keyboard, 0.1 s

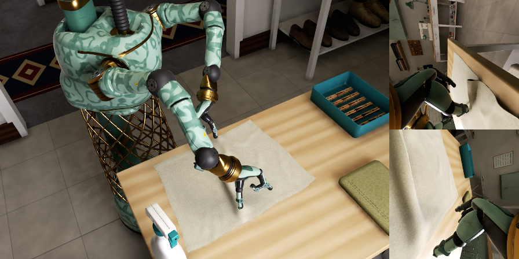R 113 791 486, 26 88 -40, 85 -1 53, 60, tips 13 -10 103, 13 88 104, 6 36 63. L -11 792 690, 36 72 -59, 85 1 53, 30, tips 13 -10 105, 13 -69 105, 5 -37 62. Camera 1626, -4 73 68, 100 6 0

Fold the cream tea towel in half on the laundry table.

R> a6 f8 w7 e1 L> d4 f8 w4 e1
